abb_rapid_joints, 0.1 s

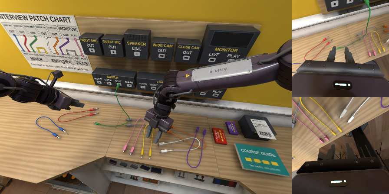R joints 112 23 -128 100 -47 38 32, 412 -44 137, -34 25 -91, -66 -75 4, 34. L joints 80 77 -75 108 -61 1 87, 550 294 226, 47 -32 -82, -57 -82 0, 28. Torso joints 742. Base. Head -2 44. Camera 138 -1 657, 72 -3 -70, -4 -100 0
T_ROB_R: MoveAbsJ [112.1,22.7,-127.9,100.2,-46.6,38.0,31.6], vmax, fine, tool0;
T_ROB_R: g_MoveTo 34.0;
T_ROB_L: MoveAbsJ [80.2,76.7,-75.1,108.1,-60.9,1.4,86.8], vmax, fine, tool0;
T_ROB_L: g_MoveTo 28.1;
Set_torso [742.4];
Set_base [0.0,0.0,0.0];
Set_head [-2.4,44.0];

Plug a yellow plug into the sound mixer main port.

T_ROB_R: MoveAbsJ [111.0,19.7,-129.1,98.0,-46.1,40.1,24.7], vmax, fine, tool0;
T_ROB_R: g_MoveTo 31.0;
T_ROB_L: MoveAbsJ [80.3,76.7,-75.0,108.1,-61.0,1.5,86.8], vmax, fine, tool0;
